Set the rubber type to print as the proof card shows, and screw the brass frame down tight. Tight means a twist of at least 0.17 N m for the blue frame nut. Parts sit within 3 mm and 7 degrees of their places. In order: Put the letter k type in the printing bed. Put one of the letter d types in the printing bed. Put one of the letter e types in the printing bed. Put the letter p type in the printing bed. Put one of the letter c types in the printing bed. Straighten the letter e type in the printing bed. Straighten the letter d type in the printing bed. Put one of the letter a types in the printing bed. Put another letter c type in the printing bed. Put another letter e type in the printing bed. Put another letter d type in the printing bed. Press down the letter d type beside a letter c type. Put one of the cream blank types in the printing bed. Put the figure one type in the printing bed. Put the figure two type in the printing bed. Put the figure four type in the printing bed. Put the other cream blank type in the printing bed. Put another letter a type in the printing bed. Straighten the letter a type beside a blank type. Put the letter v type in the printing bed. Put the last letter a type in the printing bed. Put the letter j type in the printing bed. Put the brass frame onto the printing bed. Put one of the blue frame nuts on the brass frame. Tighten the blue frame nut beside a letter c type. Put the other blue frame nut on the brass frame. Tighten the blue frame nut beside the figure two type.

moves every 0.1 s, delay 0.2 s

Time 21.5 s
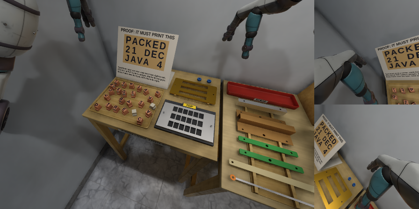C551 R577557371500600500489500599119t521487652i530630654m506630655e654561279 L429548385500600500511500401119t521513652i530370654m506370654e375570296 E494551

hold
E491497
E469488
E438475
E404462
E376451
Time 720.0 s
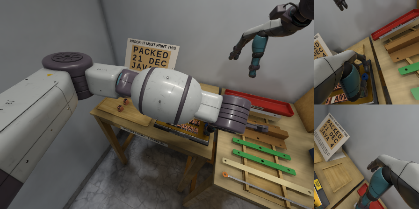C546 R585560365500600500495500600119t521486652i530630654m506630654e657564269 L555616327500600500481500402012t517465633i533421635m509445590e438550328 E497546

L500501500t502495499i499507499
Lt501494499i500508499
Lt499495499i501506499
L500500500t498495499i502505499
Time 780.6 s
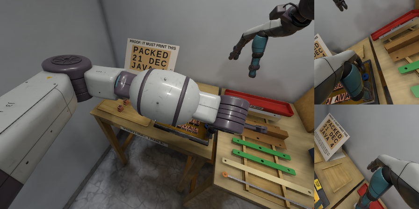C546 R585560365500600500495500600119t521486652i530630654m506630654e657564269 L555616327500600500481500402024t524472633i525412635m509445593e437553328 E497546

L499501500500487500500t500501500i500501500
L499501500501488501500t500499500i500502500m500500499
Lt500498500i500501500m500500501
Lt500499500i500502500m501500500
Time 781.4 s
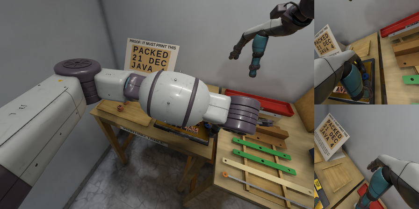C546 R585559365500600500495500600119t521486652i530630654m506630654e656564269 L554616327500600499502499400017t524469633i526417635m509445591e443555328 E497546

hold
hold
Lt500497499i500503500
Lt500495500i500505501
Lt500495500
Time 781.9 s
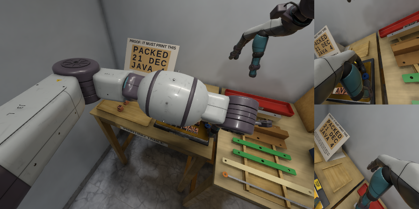C546 R585559365500600500495500600119t521486652i530630654m506630654e656564269 L554616327500600499500499400017t524468634i526416635m508445593e442555328 E497546

Lt500499500i501505500
L500500500t500503500i501506500
Li501506500
Lt500498499i500503498
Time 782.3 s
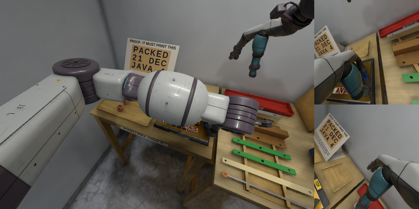C546 R585559365500600500495500600119t521486652i530630654m506630654e656564269 L554616327500600499500499400011t524465634i526422636m508445593e442555328 E497546

Lt501489496i502508494m500500496
L500500499500501500500t502483493i503514491
Lt502484493i503515492m500500496
Lt502483493i503516492m500500496
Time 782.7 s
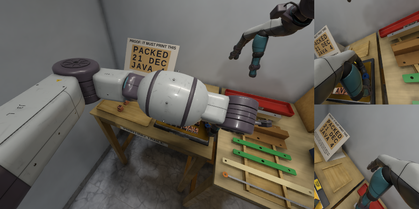C546 R585559365500600500495500600119t521486652i530630654m506630654e656564269 L554616327500600499500499400009t524464633i527425635m509445590e442555328 E497546

Lt501484494m500500496
Lm500500496
Lm500500496
hold
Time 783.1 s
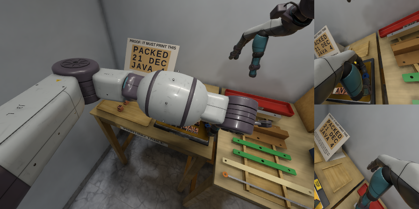C546 R585559365500600500495500600119t521486652i530630654m506630654e656564269 L554616327500600499499499400007t525463632i529425635m509445585e442555328 E497546

Lm500500496
hold
hold
L500500500500505500500t502484493m500499498
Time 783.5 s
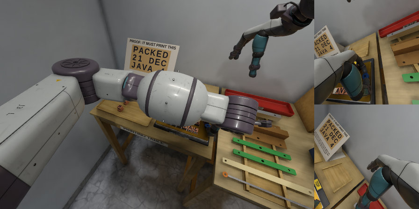C546 R585559365500600500495500600119t521486652i530630654m506630654e656564269 L554616327500600499499499400007t524463633i529425635m509445581e442555328 E497546

L500500500500509500500
L499499500500507500500
hold
L500500500
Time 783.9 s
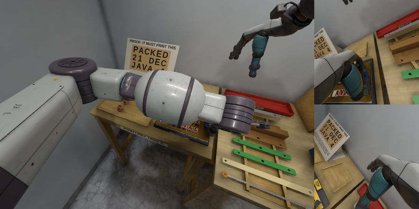C546 R585559365500600500495500600119t521486652i530630654m506630654e656564269 L554616327500600499492499400008t525463632i529425635m509444578e440554328 E497546

hold
L500500500500502500500
L499500500500506500500
L499499500500509499500e490494500
L500499500500507499500
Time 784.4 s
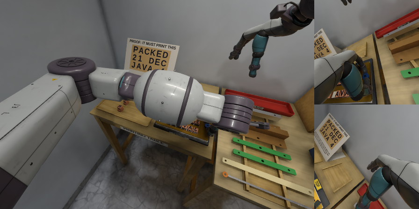C546 R585559365500600500495500600119t521486652i530630654m506630654e656564269 L554616327500600499490499401008t526463632i529425635m509444578e439554328 E497546

hold
L499500500
hold
L499499500500501500500
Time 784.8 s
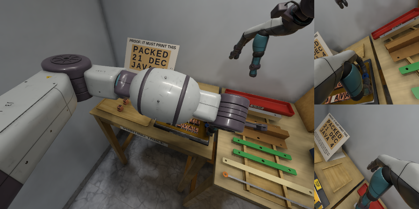C546 R585559365500600500495500600119t521486652i530630654m506630654e656564269 L554616327500600499482499402007t526462632i529425635m509444578e437552328 E497546

L498499500500505500500
L498499501500509500500
L498499501500507499500
L498499501500503499500
hold
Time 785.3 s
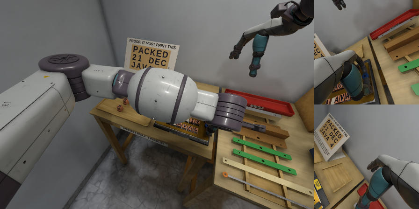C546 R585559365500600500495500600119t521486652i530630654m506630654e656564269 L554616327499600499474499403007t527462632i529425635m509444578e434551328 E497546

hold
L497500501500502500500
L497500501500503500500
L497500501500503500500
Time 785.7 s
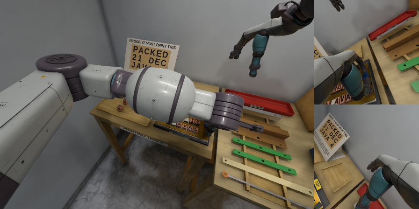C546 R585559365500600500495500600119t521486652i530630654m506630654e656564269 L554616327500600499473499404007t527462632i529425635m509444578e434551328 E497546

hold
hold
L496500502500502499500
L496500502500503499500
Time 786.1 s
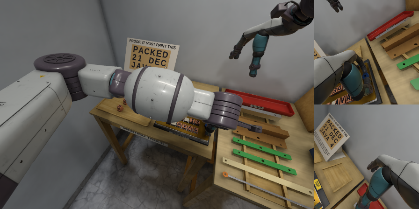C546 R585559365500600500495500600119t521486652i530630654m506630654e656564269 L554616327499600499470499405007t528462632i529425635m509444578e433551327 E497546

hold
hold
L495500502500502500500
L495500502500504500500e491496498
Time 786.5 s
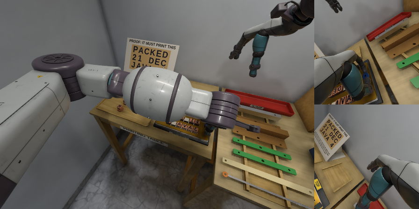C546 R585559365500600500495500600119t521486652i530630654m506630654e656564269 L554616327500600499467499405008t528462632i529425635m509444578e432551327 E497546

hold
hold
L495501502
hold
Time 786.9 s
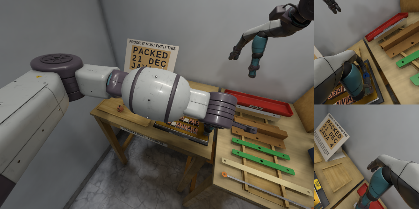C546 R585560365500600500495500600119t521486652i530630654m506630654e656564269 L554617328499600499464499407008t529462633i529425635m509444578e431551327 E497546

hold
L497501501500502499500
L498501501500504499500t496484493i501517491
hold
hold
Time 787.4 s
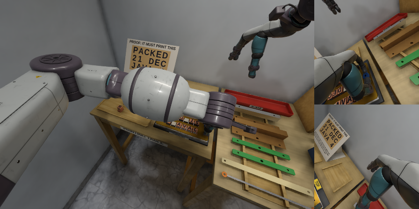C546 R585560365500600500495500600119t521486652i530630654m506630654e656564269 L554617328500600499462499407008t529462632i529425635m509444578e430551327 E497546

hold
hold
L497501502500502500500
L497501502500503500500
L497501502500503499500
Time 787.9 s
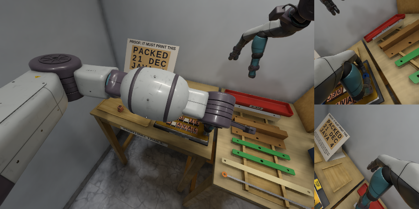C546 R585560365500600500495500600119t521486652i530630654m506630654e656564269 L554617327500600499460499408008t528462632i526425635m509444578e430551327 E497546

hold
hold
L498500501500502500500
L498500501500503500500
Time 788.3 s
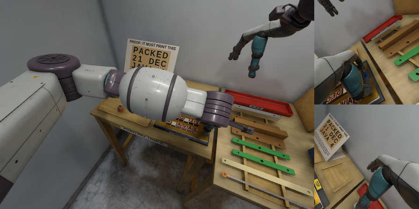C546 R585560365500600500495500600119t521486652i530630654m506630654e656564269 L554617328500600499457499410008t528462632i526425635m509444578e429551327 E497546

hold
Lt496484493
L498500501500501499500
hold
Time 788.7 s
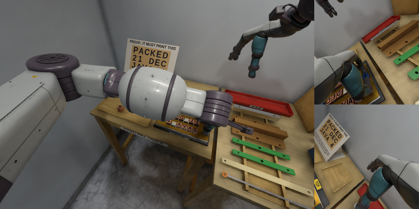C546 R585560365500600500495500600119t521486652i530630654m506630654e656564269 L554617327500600499455499411007t528462633i526425635m509444578e429551327 E497546

hold
L499501501500502500500
L499501501500504500500
hold
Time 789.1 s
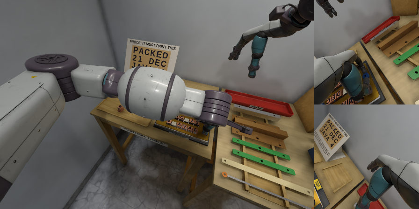C546 R585560365500600500495500600119t521486652i530630654m506630654e656564269 L554617327500600499454499411007t526462632i526425636m509444578e428551327 E497546

L499501501
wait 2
L499501501500504500500e496496500
L500501501500508500500
hold
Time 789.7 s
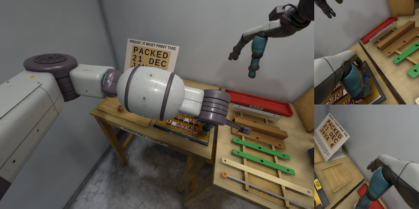C546 R585560365500600500495500600119t521486652i530630654m506630654e656564269 L554617328500600499452499412007t526462632i526425636m509444578e427551327 E497546

hold
Lt498485493i504518490
hold
L500501501501502499500
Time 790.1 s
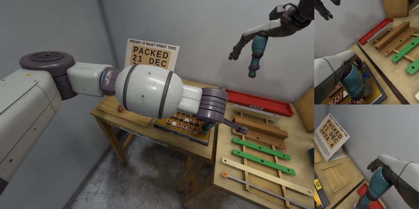C546 R585560365500600500495500600119t521486652i530630654m506630654e657564269 L555616327500600498446498416007t525462632i526425636m509444578e426549327 E497546

L500501500501505499500t498485493i500516491
L500501500500507500500
L500501500500506500500
hold
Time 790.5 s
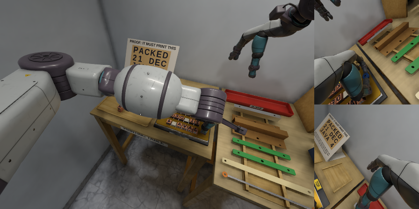C546 R585560365500600500495500600119t521486652i530630654m506630654e657564269 L555616328500600499444499417007t525462632i530425636m509444578e425550327 E497546

hold
L500501501500505500500
L500501501500508500500
hold
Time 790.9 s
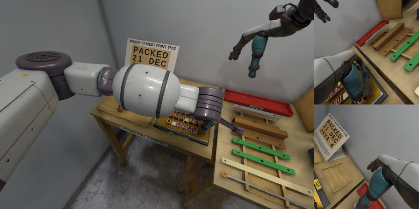C546 R585560365500600500495500600119t521486652i530630654m506630654e656564269 L555616327500600499440499420007t524462632i529425635m509444578e424549326 E497546

hold
hold
L500501501500501500500t499492497i500509496
Lt500499500i500501500
L500501501500497501500t500501500i501500500e504497501
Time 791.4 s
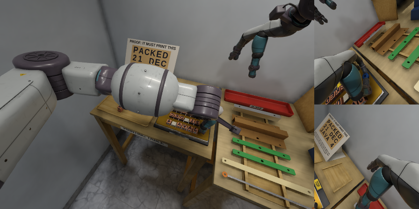C546 R585560365500600500495500600119t521486652i530630654m506630654e656564269 L555616328500600499435499424008t524463632i528425635m509444578e423549326 E497546

L500501501500492501500i501500500
L500501501500488500500t499501499i500500499
L500501500500487500500t499501500i499499500
L500501500500486500500t499505501i499495500m500500501e514502503
L500501500500485501500t500507502i498490500m500501507
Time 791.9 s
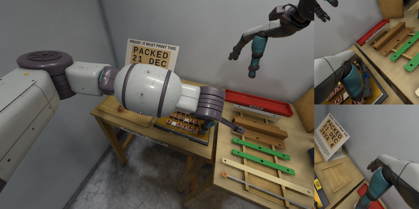C546 R585560365500600500495500600119t521486652i530630654m506630654e656564269 L555617328499600498443498418010t525464632i529424636m509444578e426549327 E497546

L500501499500484501500t500507501i498492499
L501500500501484501500t500501500m500500507
L501501499501484501500t500497500i499500500m500500507
L500500499500484501500m500500507e519503501
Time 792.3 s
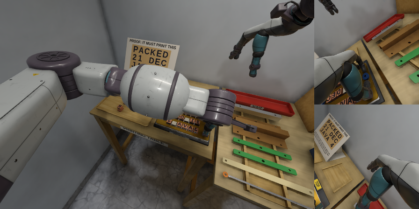C546 R585559365500600500495500600119t521486652i530630654m506630654e656564269 L554616327500600498462498407021t524471634i527415635m509445584e431550327 E497546

L500500499500485501500
L500500499501486501500m500500502
L500501499501487501500
L500501500500489501500
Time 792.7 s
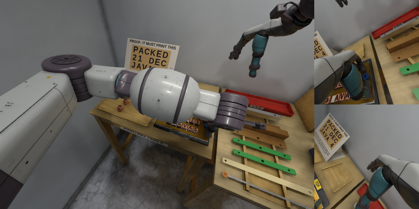C546 R585559365500600500495500600119t521486652i530630654m506630654e656564269 L554616327500600498485498401018t524469634i526415635m509445592e438552328 E497546

L500501500500494501500
hold
hold
L500501499500502500500i499500500
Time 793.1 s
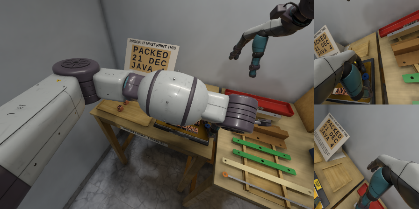C546 R585559365500600500495500600119t521486652i530630654m506630654e656564269 L554616327499600498500498400018t524468634i526415635m509445592e442555328 E497546

L500501499500504500500
L500501500500504500500e496495500
L500501501500504500500
hold
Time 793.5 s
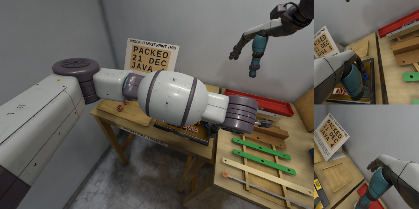C546 R585559365500600500495500600119t521486652i530630654m506630654e656564269 L554616327499600499497499400018t524468634i525415635m509445592e442554328 E497546

hold
hold
Lt500498500i500501501
Lt500495500i500504501
hold
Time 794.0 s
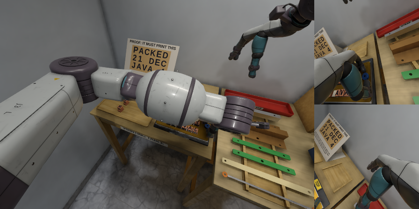C546 R585560365500600500495500600119t521486652i530630654m506630654e657564269 L554617327499600499494499400018t524468634i525416635m509445592e441554328 E497546

L500501500499500500500t500499499i500505500
Lt500502499i500505500
Li500505500
L500500500i500504501
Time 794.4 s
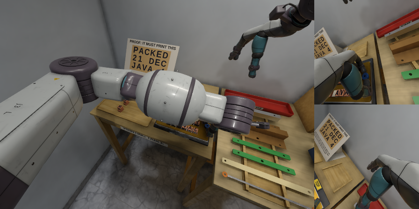C546 R585560365500600500495500600119t521486652i530630654m506630654e657564269 L554617327499600499494498400012t524465634i526420635m509445592e441554328 E497546

Li500504500
Lt501497499i501502499
Lt501490497i501508496m500500497
Lt502484494i503514492m500501496
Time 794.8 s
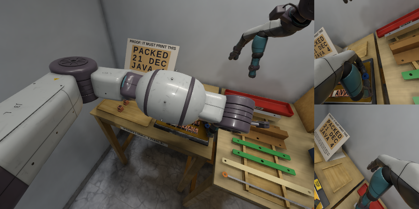C546 R585560365500600500495500600119t521486652i530630654m506630654e657564269 L554617327499600498494498400012t524467633i526425636m509445592e441554328 E497546

Lt502484494i503515492m500500496
Lt502483494i503517492m500500496
Lm500500496
Lm500500496
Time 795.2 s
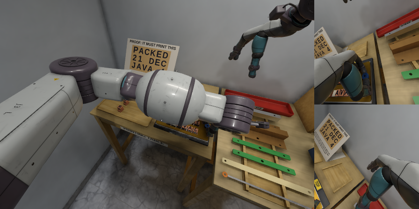C546 R585560365500600500495500600119t521486652i530630654m506630654e657564269 L554617327499600498494498400007t524463632i527426634m509446588e441554328 E497546

Lt502483493m500500496
hold
Lm500500496
hold
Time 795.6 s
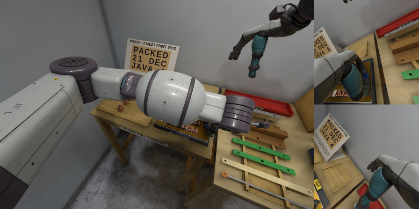C546 R585560365500600500495500600119t521486652i530630654m506630654e657564269 L554617327499600498494498400007t524463633i527426635m509446583e441554328 E497546

hold
L500500500500505500500m500499499
L500500501500508500500
L500500501500506500500
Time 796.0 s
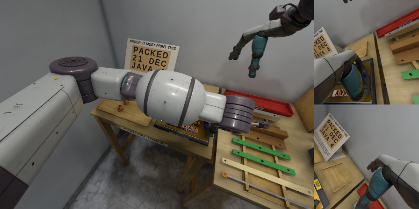C546 R585560365500600500495500600119t521486652i530630654m506630654e657564269 L554617327499600498494498400007t524463633i527426635m509446580e441554328 E497546

hold
hold
hold
hold
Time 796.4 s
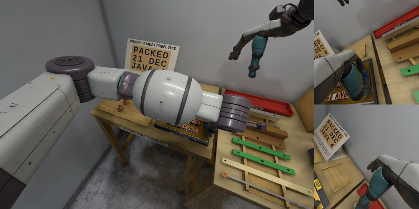C546 R585560365500600500495500600119t521486652i530630654m506630654e657564269 L554617328499600498486498401008t525464633i527426635m509445579e439553328 E497546

L501500500500505500500
L501500500500509500500
hold
L501500500499503499500
L501501500
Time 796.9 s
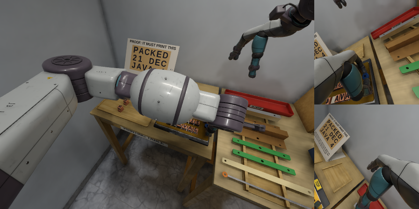C546 R585560365500600500495500600119t521486652i530630654m506630654e657564269 L554617328499600499479499402008t526464633i527426635m509445579e437553328 E497546

hold
L501500500500501500500
L501500500500505500500e497495501
L500500500500508500500
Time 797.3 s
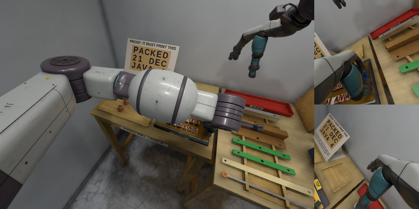C546 R585560365500600500495500600119t521486652i530630654m506630654e657564269 L554617328499600498478498402008t526464633i527426635m509445579e436553328 E497546

L500500500500507500500
hold
hold
Lt498487494i502513493
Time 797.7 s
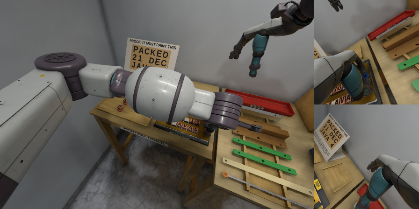C546 R585559365500600500495500600119t521486652i530630654m506630654e657564269 L554616327499600499471499404008t527464633i527426635m509445579e434551328 E497546

L501501499501500500500t499496498i501505498
L501499499t500501500i500501500
L501497499i500499500
L500494500500501500500t501503501
L500491500
